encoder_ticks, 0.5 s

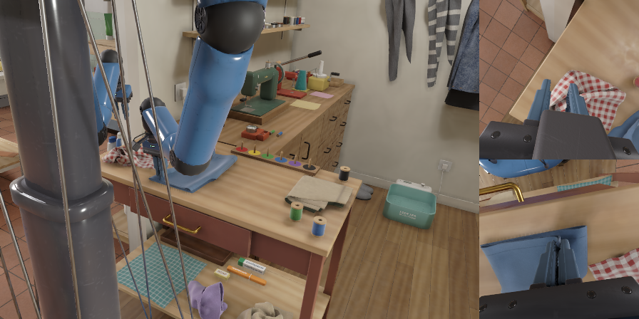R joints -56 22 79 -6 -100 55, 373 175 854, 9 -6 -99, 0 100 -6, 7. L joints 31 12 113 2 -107 -5, 481 449 971, 28 13 -95, 42 -91 0, 26. Torso joints 714. Base. Camera -492 -530 1419, 82 40 -42, 46 -88 7
1411,2293,2947,1977,906,2671,7,2402,2188,3328,2071,831,1986,26,714,0,0,2048

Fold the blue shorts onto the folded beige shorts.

1421,2276,2964,2038,986,2678,26,2402,2188,3329,2071,831,1986,26,714,0,0,2048
